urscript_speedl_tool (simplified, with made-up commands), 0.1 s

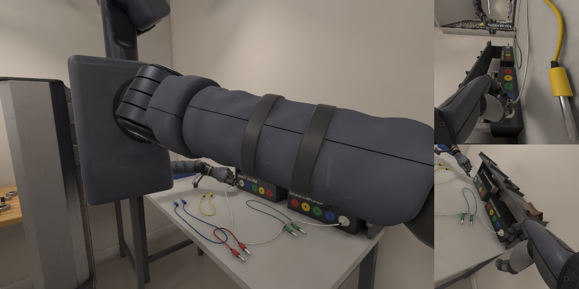R 392 280 520, 4 96 26, 14 -26 96, 53, tips 15 12 124, 21 81 126, 4 81 125, -12 82 122, -27 84 109. L 82 384 1062, 75 60 29, -54 31 78, 1, tips 15 -36 123, 16 -59 125, 7 -45 63, -10 -43 55, -22 -42 50. Base. Camera 432, 0 15 99, 100 2 0

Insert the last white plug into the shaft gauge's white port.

right: speedl(in_tool([0.000, 0.000, 0.000, 0.00, 0.00, 0.00]), a=5)
right: rq_move(112)
right: set_thumb([0.000, 0.000, 0.000])
right: set_index([0.000, 0.000, 0.000])
right: set_middle([0.000, 0.000, 0.000])
right: set_ring([0.000, 0.000, 0.000])
right: set_little([0.000, 0.000, 0.000])
left: speedl(in_tool([0.001, 0.001, 0.009, 0.01, 0.03, 0.01]), a=5)
left: rq_move(255)
left: set_thumb([0.000, 0.000, 0.000])
left: set_index([0.000, 0.000, 0.000])
left: set_middle([0.000, 0.000, 0.000])
left: set_ring([0.000, 0.000, 0.000])
left: set_little([0.000, 0.000, 0.000])
set_base([0.000, 0.000, 0.00])
